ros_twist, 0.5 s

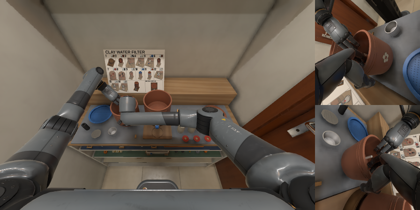R 533 162 140, 16 -32 -93, 67 73 -13, 46, tips 16 16 123, 26 78 124, 6 78 124, -15 78 121. L 643 297 139, 35 -11 -93, 60 79 13, 46, tips 16 -15 124, 26 -78 124, 6 -78 125, -13 -41 66. Base. Head 0 50. Camera 128 0 711, 64 0 -77, 0 -100 0

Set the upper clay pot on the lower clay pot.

right_twist: {linear: {x: 0.000, y: 0.000, z: 0.000}, angular: {x: 0.00, y: 0.00, z: 0.00}}
right_gripper: {position: 0.033}
right_thumb: {thumb_x: 0.000, thumb_y: 0.014, thumb_z: 0.000}
right_index: {index_x: 0.000, index_y: -0.012, index_z: 0.000}
right_middle: {middle_x: 0.000, middle_y: -0.012, middle_z: 0.000}
right_ring: {ring_x: 0.000, ring_y: -0.016, ring_z: 0.000}
left_twist: {linear: {x: 0.000, y: 0.000, z: 0.000}, angular: {x: 0.00, y: 0.00, z: 0.00}}
left_gripper: {position: 0.032}
left_thumb: {thumb_x: 0.000, thumb_y: -0.014, thumb_z: 0.000}
left_index: {index_x: 0.000, index_y: 0.014, index_z: 0.000}
left_middle: {middle_x: 0.000, middle_y: 0.019, middle_z: 0.000}
left_ring: {ring_x: 0.000, ring_y: 0.000, ring_z: 0.000}
cmd_vel: {linear: {x: 0.000, y: 0.000}, angular: {z: 0.000}}
head: {pan: 0.00, tilt: 0.00}
